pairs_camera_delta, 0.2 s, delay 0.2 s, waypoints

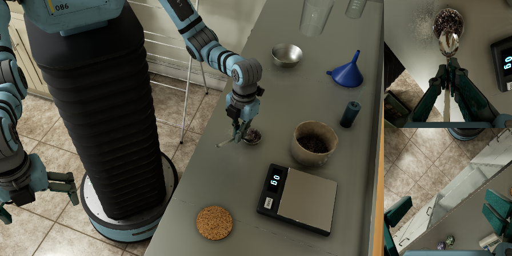R -309 165 721, 1 64 77, 92 -31 24, 120. L 139 18 1046, 1 69 73, 71 51 -49, 5. Camera 915, -1 -64 -77

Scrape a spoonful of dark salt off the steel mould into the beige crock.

R: position x=+1 y=+0 z=+0 | L: position x=-6 y=+11 z=+5 rotation rx=+10.6 ry=+9.5 rz=-8.1 grip=-5
